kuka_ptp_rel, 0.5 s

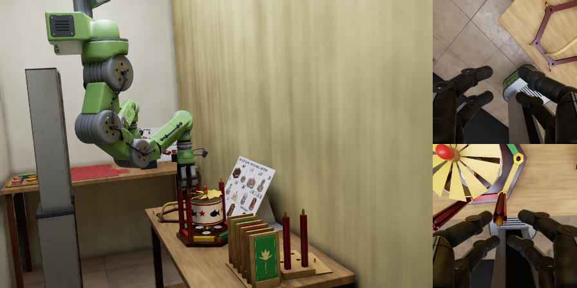R joints -42 -22 63 68 126 141 -102, 360 57 246, 0 0 -100, -1 -100 0, 30, tips 18 -22 147, 18 24 147, -18 10 147, -18 -15 147. L joints 70 -17 79 45 127 139 -168, 223 592 287, -1 0 -100, 71 -71 0, 30, tips 18 23 147, 18 -23 147, -18 -23 147, -18 23 147. Torso joints 841. Base. Camera -19 -1558 642, 30 94 -14, 95 -31 -6

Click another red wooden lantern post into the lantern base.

R: PTP_REL {A1 16.14, A2 1.35, A3 4.72, A4 -3.40, A5 -4.67, A6 5.76, A7 -0.74}
R: GRIP(40.4)
R: SET_thumb({thumb_x 0.0, thumb_y -2.0, thumb_z 0.1})
R: SET_index({index_x 0.0, index_y -0.3, index_z -0.4})
R: SET_middle({middle_x 0.0, middle_y 9.1, middle_z -0.1})
R: SET_ring({ring_x 0.0, ring_y -4.9, ring_z 0.0})
L: PTP_REL {A1 0.05, A2 -0.01, A3 0.02, A4 0.00, A5 0.02, A6 0.00, A7 -0.05}
L: GRIP(30.1)
